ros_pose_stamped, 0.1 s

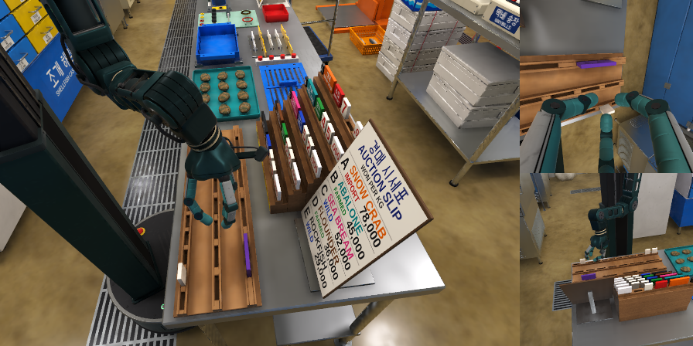R 183 -381 949, -19 -43 -88, -76 -51 41, 29, tips 0 -23 153, 20 11 152, -20 11 152. Base. Camera 115 -682 1411, 31 58 -75, 87 -49 -3
pose: {position: {x: 0.1826, y: -0.3807, z: 0.9492}, orientation: {x: 0.868, y: -0.433, z: 0.012, w: 0.242}}
gripper: {position: 0.0289}
thumb: {thumb_x: 0.0000, thumb_y: -0.0227, thumb_z: 0.1526}
index: {index_x: 0.0197, index_y: 0.0114, index_z: 0.1523}
middle: {middle_x: -0.0198, middle_y: 0.0114, middle_z: 0.1524}
base: {forward: 0.0000, left: 0.0000, turn_left: 0.000}

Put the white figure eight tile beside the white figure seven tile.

pose: {position: {x: 0.1322, y: -0.3888, z: 0.9303}, orientation: {x: 0.865, y: -0.431, z: 0.013, w: 0.254}}
gripper: {position: 0.0290}
thumb: {thumb_x: 0.0000, thumb_y: -0.0226, thumb_z: 0.1528}
index: {index_x: 0.0200, index_y: 0.0110, index_z: 0.1522}
middle: {middle_x: -0.0189, middle_y: 0.0110, middle_z: 0.1523}
base: {forward: 0.0001, left: 0.0001, turn_left: 0.000}
